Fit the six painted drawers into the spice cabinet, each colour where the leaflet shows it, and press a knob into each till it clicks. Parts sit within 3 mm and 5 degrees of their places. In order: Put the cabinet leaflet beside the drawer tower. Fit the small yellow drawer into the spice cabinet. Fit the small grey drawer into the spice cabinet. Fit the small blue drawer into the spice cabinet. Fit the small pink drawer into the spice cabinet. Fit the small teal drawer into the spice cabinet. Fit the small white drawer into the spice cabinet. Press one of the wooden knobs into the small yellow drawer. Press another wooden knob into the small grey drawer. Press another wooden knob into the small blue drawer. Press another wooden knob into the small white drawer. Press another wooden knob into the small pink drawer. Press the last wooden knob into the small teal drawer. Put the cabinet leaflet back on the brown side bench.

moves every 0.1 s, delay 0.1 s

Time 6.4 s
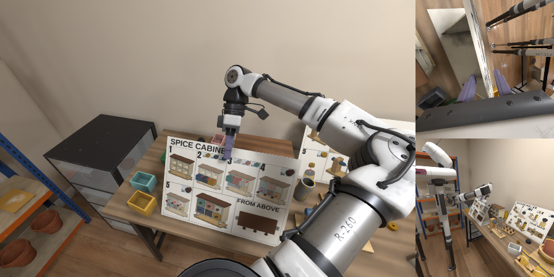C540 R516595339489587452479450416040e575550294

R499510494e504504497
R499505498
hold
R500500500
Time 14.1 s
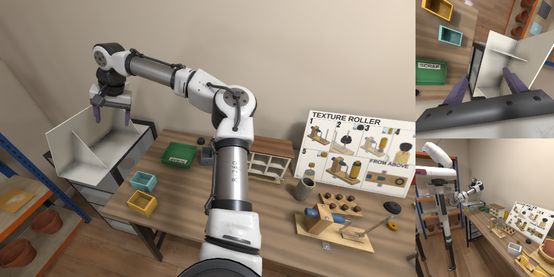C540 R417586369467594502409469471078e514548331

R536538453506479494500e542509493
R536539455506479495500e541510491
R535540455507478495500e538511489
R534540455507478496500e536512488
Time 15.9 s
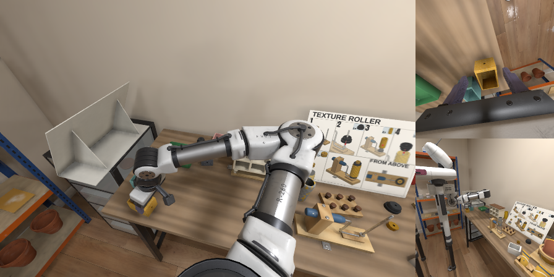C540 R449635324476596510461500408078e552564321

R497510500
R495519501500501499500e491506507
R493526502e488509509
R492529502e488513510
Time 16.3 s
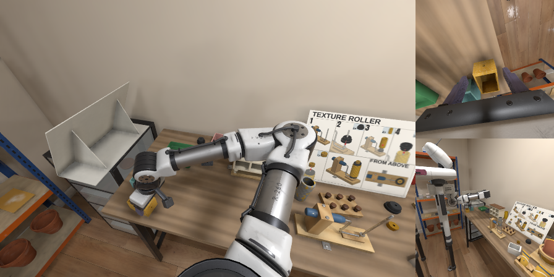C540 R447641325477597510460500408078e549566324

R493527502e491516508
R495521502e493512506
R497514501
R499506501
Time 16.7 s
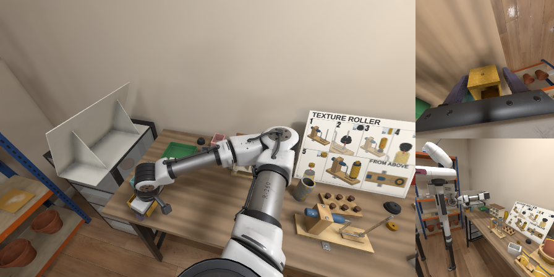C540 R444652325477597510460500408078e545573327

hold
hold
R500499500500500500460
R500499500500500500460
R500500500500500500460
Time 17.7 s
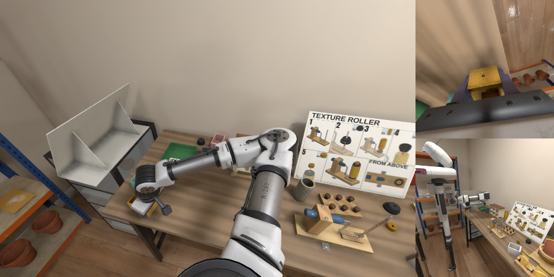C540 R444652326477597510460500408056e545573327

R500482500
R500474499
R500472500
R500481500e502487497
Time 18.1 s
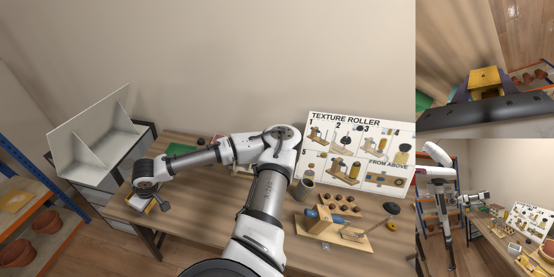C540 R444644325477597511460500408056e546570326

R500493500
hold
hold
R506496500
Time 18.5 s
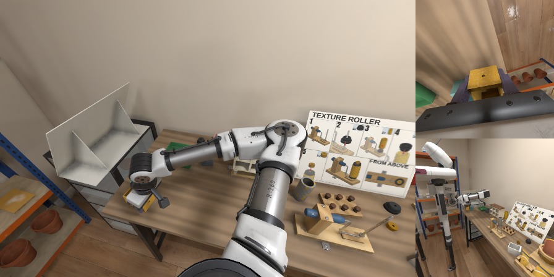C540 R444641325477597510460500408056e546566325

R513489499
R519472496
R520456494e524477478
R519443493e523472475
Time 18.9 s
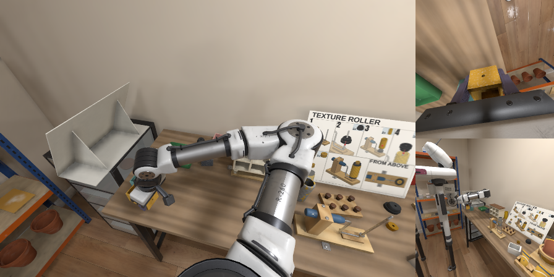C540 R450633324476597511460500409056e552564321

R517436492e520473475
R517432493e518475477
R517432494e515478478
R517433494499501500500e513480479
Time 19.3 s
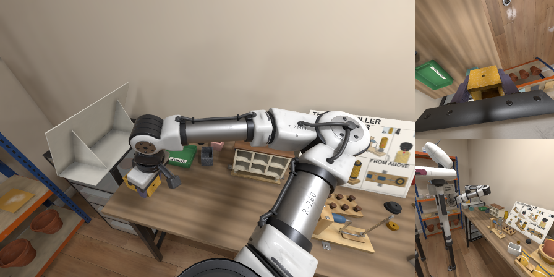C540 R458603321477597511460500409056e562550309

R519435493499503500500e511481478
R526437494499508499500e512487480
R534442495498512499500e513498483
R546455498498516498500e521503476
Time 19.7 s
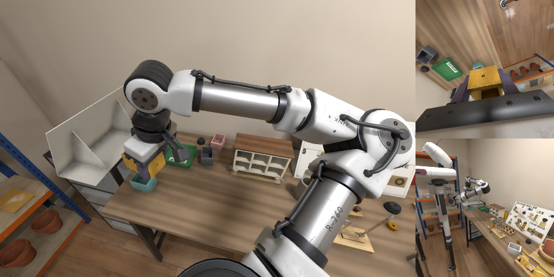C540 R469577319478597512451500413056e568546301

R556471500498519498500e529501461
R563493502498521498500e535505448
R566512504498521498500e536517445
R565527507498520498500e532528450
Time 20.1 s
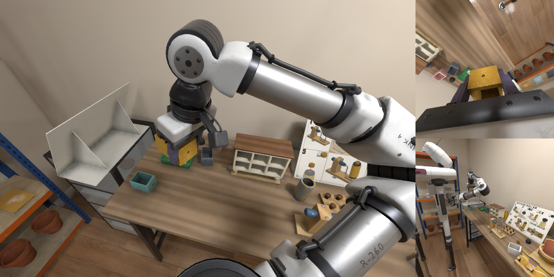C540 R490571319483598514431499427056e577547288

R561534510499519498500e527532454
R557540509499519498500e523535455
R556544507500518499500e518537455
R554545506500518499500e514536456
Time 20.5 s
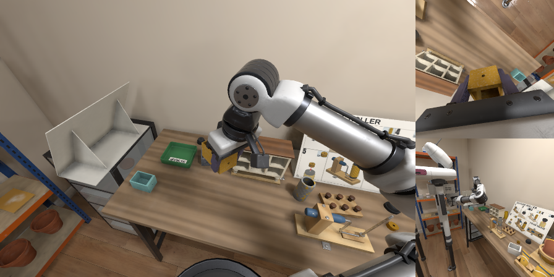C540 R514585322489598516414499448056e589559268

R553544507501518499500e509533458
R553545508501518499500e505532461
R553544510501519499500
R554544508501520499500
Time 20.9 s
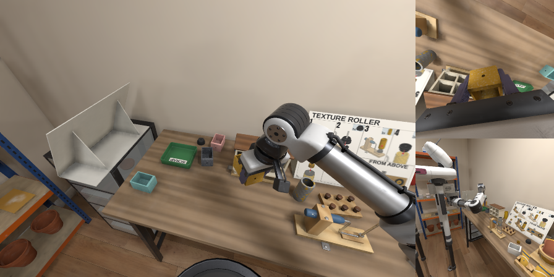C540 R536605325494598519404500471056e594576250

R556543506502522499500
R559533503503524499500e496520465
R560520500503525499500e496512468
R555506497503522500500e495505475
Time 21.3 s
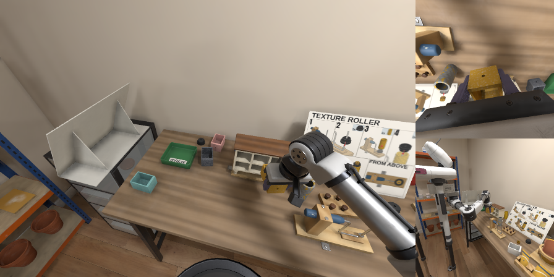C540 R559620327501597522400501503056e593586236

R545496498502516500500e497500482
R531494499502510500500
R518496500501506499500
R509498500
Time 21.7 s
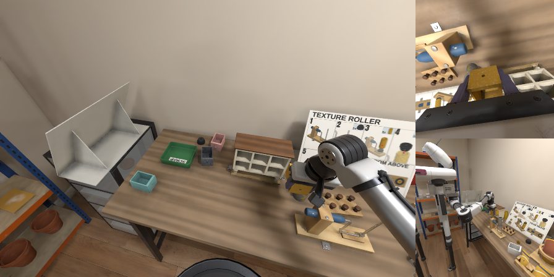C540 R576618327506597525403500525056e591587228

hold
hold
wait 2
R494501502
R486503503
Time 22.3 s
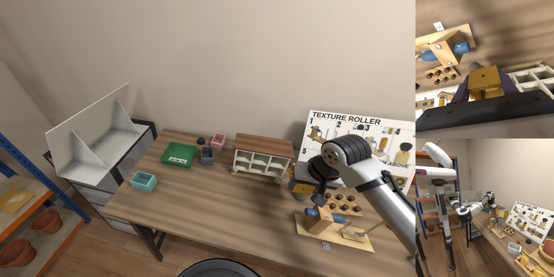C540 R576618327507597525403500525056e591587228

R476511503
R469520503
R472532505e500514509
R481540508e499517508
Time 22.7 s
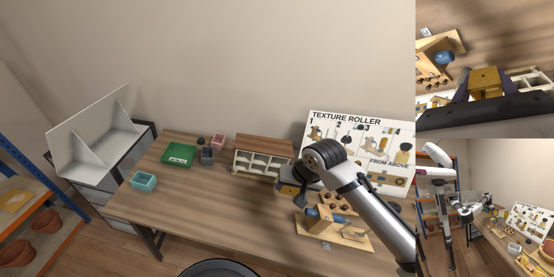C540 R566624328507597525403501525056e592589231

R491536513e500516510
R498526516e500512513
R502513515
R503504512
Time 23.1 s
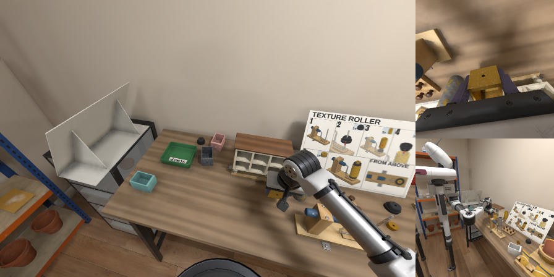C540 R564638334507597524403500525056e592596236

R502500507
R501499505
hold
hold
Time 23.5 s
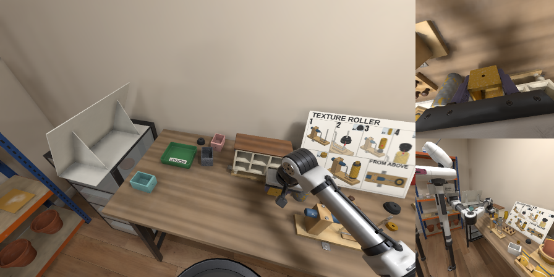C540 R564639337507597524403500525056e592596239

hold
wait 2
R500500502500500501500
R500499504
R501499505
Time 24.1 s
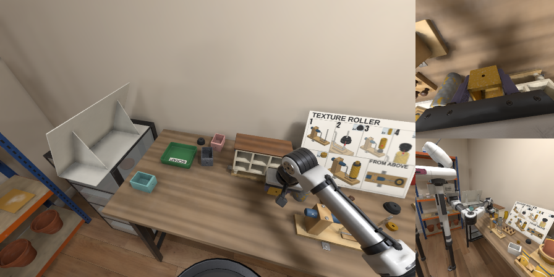C540 R564638337506597524403500525056e592596239

R502500505
R502500505
R501500505
hold
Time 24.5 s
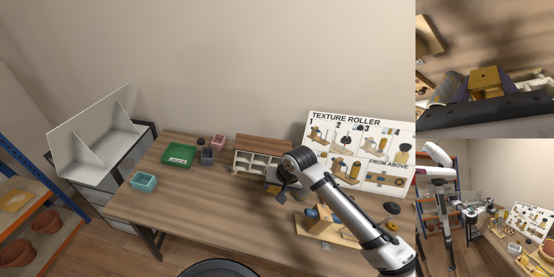C540 R565638339506597524403500525056e592596241

hold
R500500500
hold
R500500501
R501500504
R502499509
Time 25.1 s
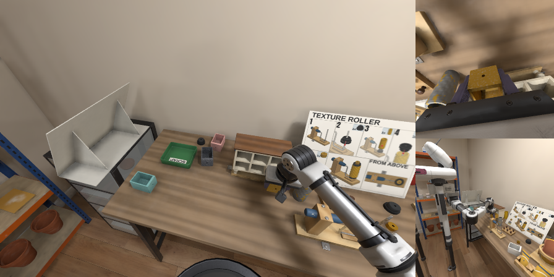C540 R565638340506597524403500525056e592596242

R504499514
R505500517
R504500516
R503500512501500500515
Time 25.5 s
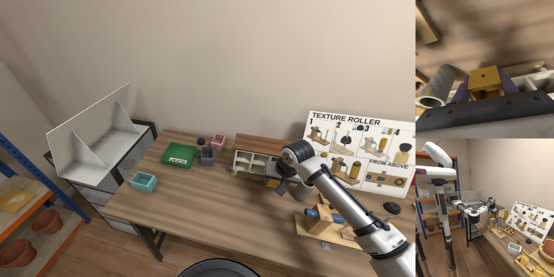C540 R566638347506597524403500525056e592596248

R502500506501500500509
hold
hold
hold
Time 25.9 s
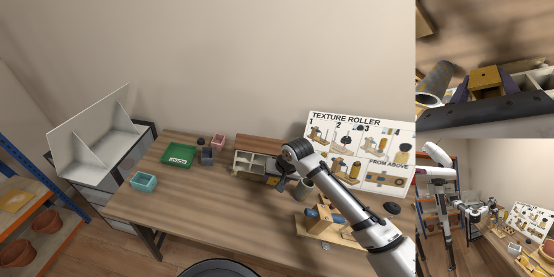C540 R567638348506597525403499525065e592596249

hold
R499500499e501497498
R498500493504500498500e500501486
R497500486509500497500e498507472
R496499483512500497500
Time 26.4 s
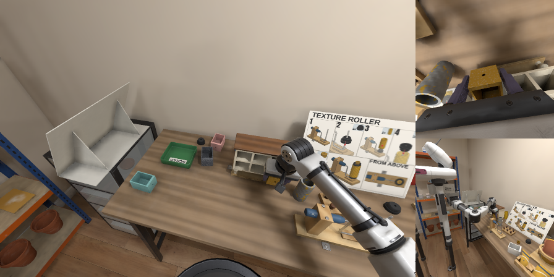C540 R566638346508596529403500525065e592597243

R496498484512500497500
R497498490
R499500496503500499500
R500500500
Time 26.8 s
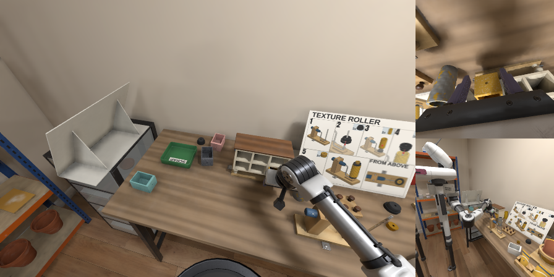C540 R565638341510591541403500525065e590600234

R500500500500500500473
hold
R500500500
hold
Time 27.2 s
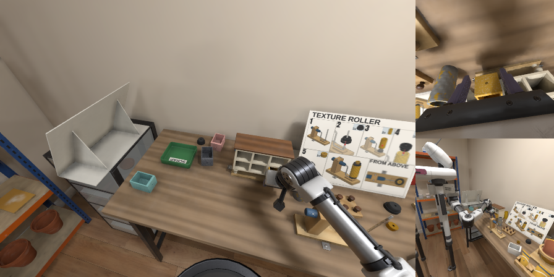C540 R565637341511590541403500525063e590600234

hold
hold
R501500502
R503500510
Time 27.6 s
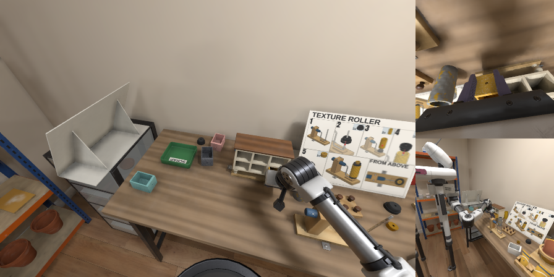C540 R565638341511591541403500525038e590600234

R505501519
R506501525
R506501525
R504501519e502496517
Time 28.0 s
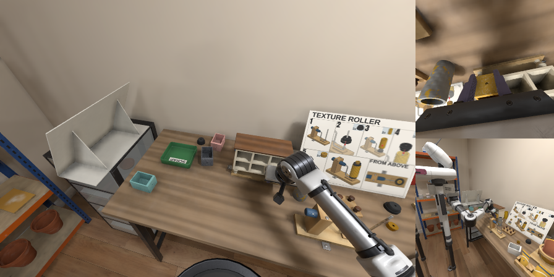C540 R567638349511591541403500525038e591600242

R503500512
R501500506
R501500503
R501500502
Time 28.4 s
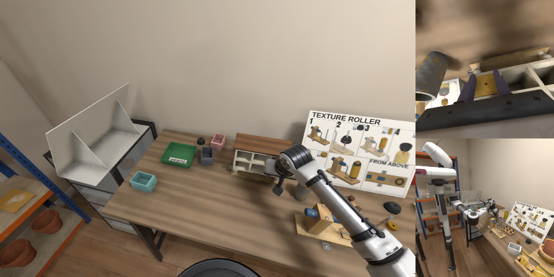C540 R568638353511591541403500525038e592599245

hold
hold
R500500498
R497501493
R490503485
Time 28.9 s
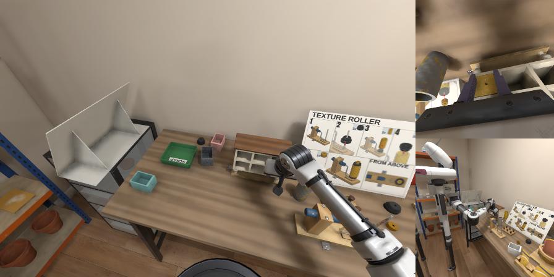C540 R567638352511591541403500525038e591599244

R481505482500500500540
R464510492
R449512506e499507529
R439506511e499503545
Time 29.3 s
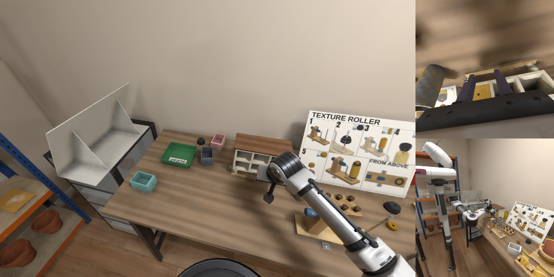C540 R557641349511590541403500525049e591602243

R437495508499498500500e497498550
R438479502498495500500e496491551
R441467500497492501500e494483552
R446462507496490501500e491478556
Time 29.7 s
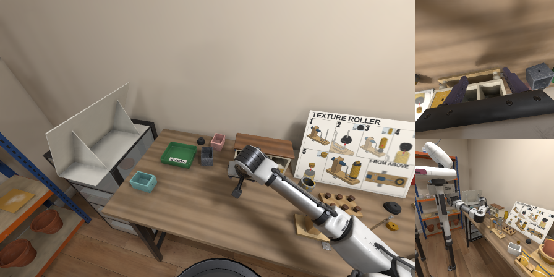C540 R528634351508591540402501519078e589599268

R450464518496489501500e484476560
R452479532497490501500e477481561
R455496543497491501500
R463511548498492501500
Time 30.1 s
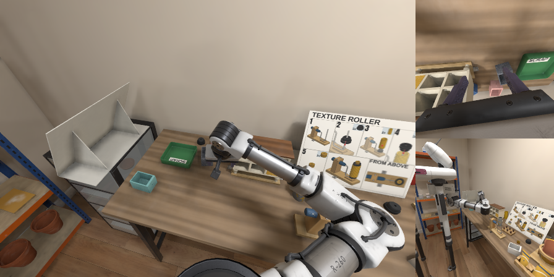C540 R509625362502594535400500505078e580592293

R471518546499494501500
R482521534500496500500
R491520522
R497516512e495504505
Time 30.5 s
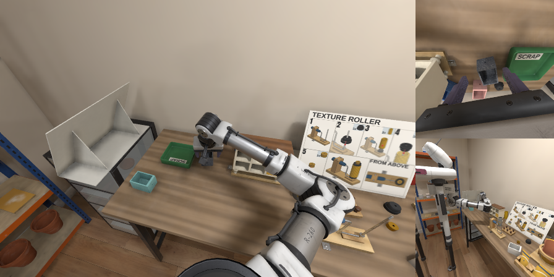C540 R500632376500594534400500499078e573593303

R500511506
R501505502
hold
hold
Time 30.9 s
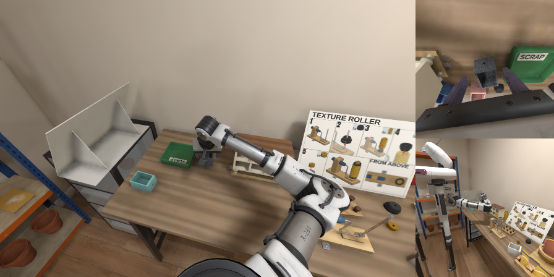C540 R499635378500594534400500499078e571595305

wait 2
R500505502
R499511503
R498519507499501500500
R498525509
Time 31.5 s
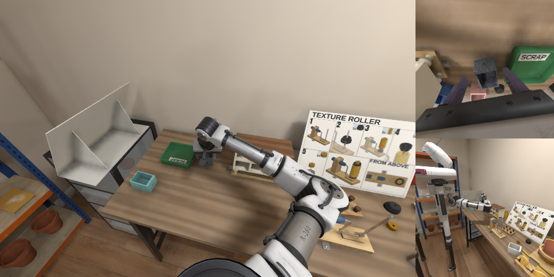C540 R499638379500594535400500499078e570597305

R499528510
R500526509e496511501
R500520507e498507500
R500513504e499504500
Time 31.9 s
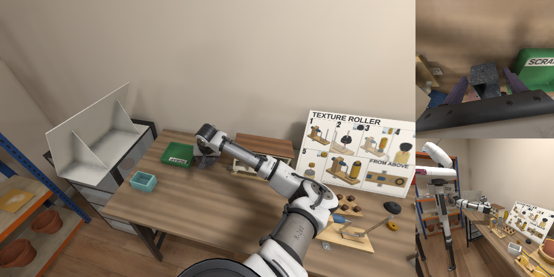C540 R499649383500594534400500500078e568601306

R500506502
R500502501
hold
R500500500500500500460
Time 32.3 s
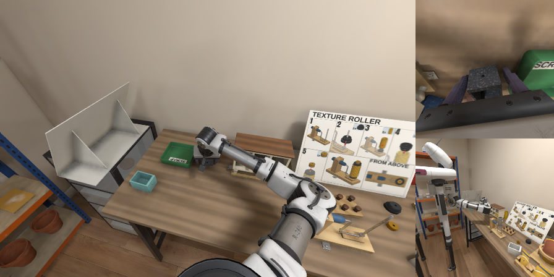C540 R499651384500594534400500500078e568602306

R500500500500500500460
R500500500500500500460
hold
R500500500500500500460
R500500500500500500460
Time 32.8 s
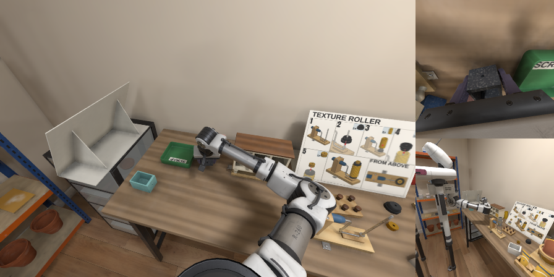C540 R499651384500594534400500500056e568602306

R500500500500500500490
R500500500500500500490
R500498500500500500490
R500491500
R501482501
R501474501
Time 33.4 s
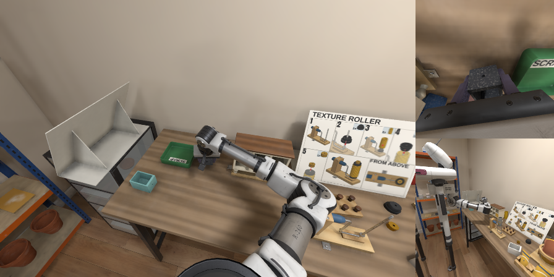C540 R499648384500594534400500500056e568600306

R501472500
R501481499
hold
hold
